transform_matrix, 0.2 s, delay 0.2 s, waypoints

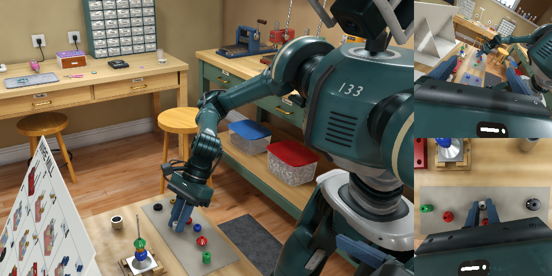R 432 -108 15, 44 21 -87, 43 -90 0, 17. L 337 314 246, 24 -96 -17, -95 -27 17, 110. Base. Camera 597 636 630, -28 -85 -44, -95 31 0
right matrix: 0.791 0.427 0.439 0.432 0.373 -0.904 0.208 -0.108 0.486 -0.001 -0.874 0.015; gripper: 0.017
left matrix: 0.206 -0.948 0.244 0.337 -0.118 -0.272 -0.955 0.314 0.971 0.168 -0.168 0.246; gripper: 0.110
base: 0.000 0.000 0.000

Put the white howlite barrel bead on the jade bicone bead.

right matrix: 0.791 0.427 0.439 0.435 0.373 -0.904 0.209 -0.104 0.486 -0.002 -0.874 0.048; gripper: 0.009
